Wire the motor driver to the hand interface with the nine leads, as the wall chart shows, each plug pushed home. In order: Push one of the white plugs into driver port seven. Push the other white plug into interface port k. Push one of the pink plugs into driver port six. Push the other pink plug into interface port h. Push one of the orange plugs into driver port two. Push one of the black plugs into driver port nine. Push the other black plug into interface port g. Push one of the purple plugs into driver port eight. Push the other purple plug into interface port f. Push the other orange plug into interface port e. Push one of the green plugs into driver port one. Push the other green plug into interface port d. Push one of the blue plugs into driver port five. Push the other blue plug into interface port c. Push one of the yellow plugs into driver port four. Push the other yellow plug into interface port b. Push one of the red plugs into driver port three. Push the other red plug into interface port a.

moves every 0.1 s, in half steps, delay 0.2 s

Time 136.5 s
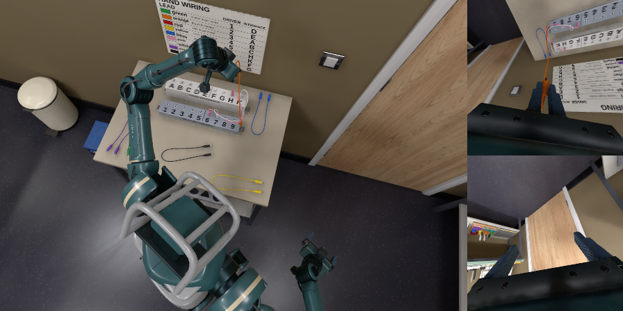C570 R597814270553570548434499575110e567748174 L505710400534586537429498570013e429711383

L472488520e476502497
L472488520502502499500
L474486519502502499500
L476488518
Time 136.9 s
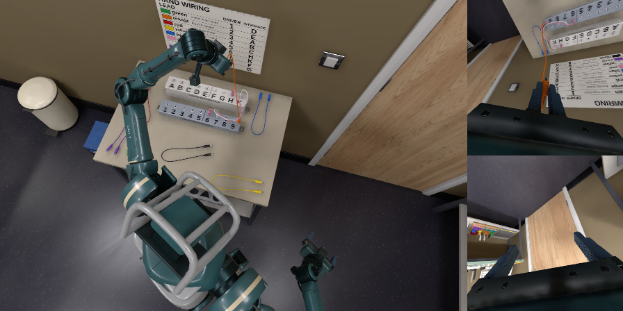C570 R597814270553570548434499575110e567748174 L499707405536585538430498571013e425712382

L483494511502500499500
hold
L500498500
hold
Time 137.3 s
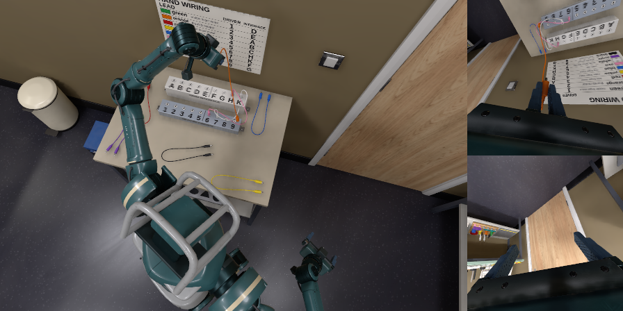C570 R597814270553570548434499575110e567748174 L494705408537585538430498571013e422712382

hold
hold
hold
hold
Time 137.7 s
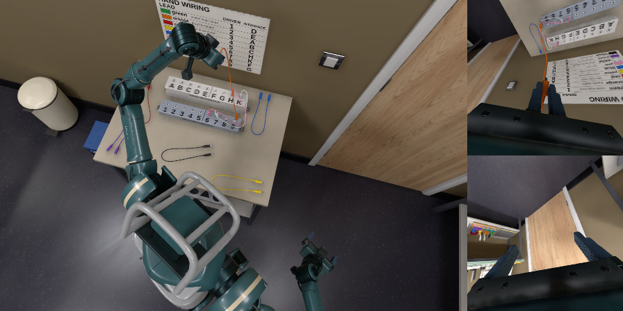C570 R597814270553570548434499575110e567748174 L494705408537584539430498571013e422712382

hold
hold
hold
hold
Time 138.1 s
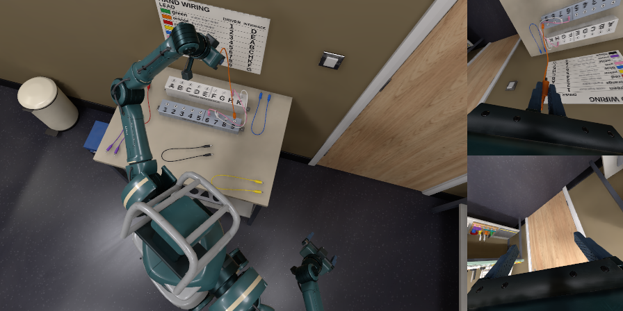C570 R597814270553570548434499575110e567748174 L495705408537585539430498572013e422712382

hold
hold
hold
hold
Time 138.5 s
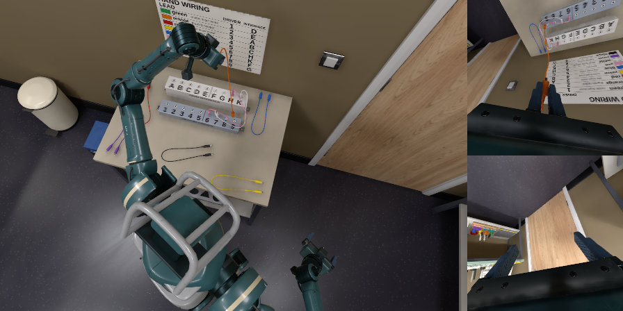C570 R597814270553570548434499575110e567748174 L495705408537585539430498572013e422712382

hold
hold
hold
hold
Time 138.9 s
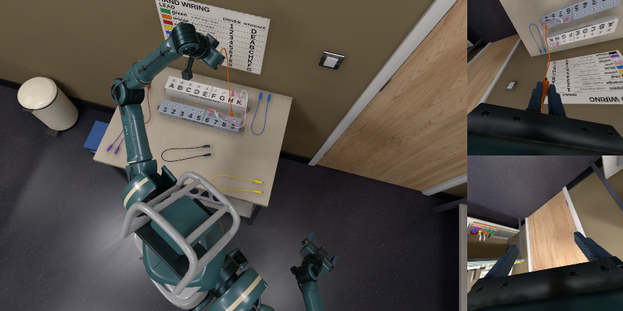C570 R597814270553570548434499575110e567748174 L495705408537585539430498572013e422712382

hold
hold
hold
hold
